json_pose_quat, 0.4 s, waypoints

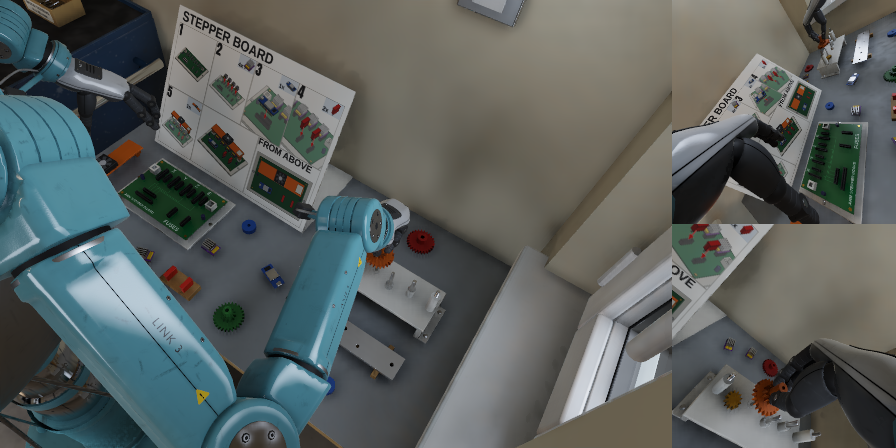R 320 -524 137, 4 -6 -100, 91 -40 7, 4, tips 15 35 124, 21 57 125, 4 51 125. L 367 -15 180, 0 0 -100, -59 80 0, 96, tips 15 12 123, 21 -106 124, 4 -106 125. Base. Camera -119 -539 786, 57 12 -81, 31 -95 7
{"right": {"position": [0.320, -0.524, 0.137], "rotation": [0.039, 0.837, 0.545, 0.002], "gripper": 0.004, "thumb": [0.015, 0.035, 0.124], "index": [0.021, 0.057, 0.125], "middle": [0.004, 0.051, 0.125]}, "left": {"position": [0.367, -0.015, 0.180], "rotation": [0.001, -0.312, 0.950, -0.001], "gripper": 0.096, "thumb": [0.015, 0.012, 0.123], "index": [0.021, -0.106, 0.124], "middle": [0.004, -0.106, 0.125]}, "base": [0.000, 0.000, 0.000]}

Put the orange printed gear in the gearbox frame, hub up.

{"right": {"position": [0.320, -0.524, 0.132], "rotation": [0.040, 0.838, 0.544, 0.002], "gripper": 0.000, "thumb": [0.016, 0.056, 0.116], "index": [0.020, 0.041, 0.119], "middle": [0.005, 0.044, 0.122]}}
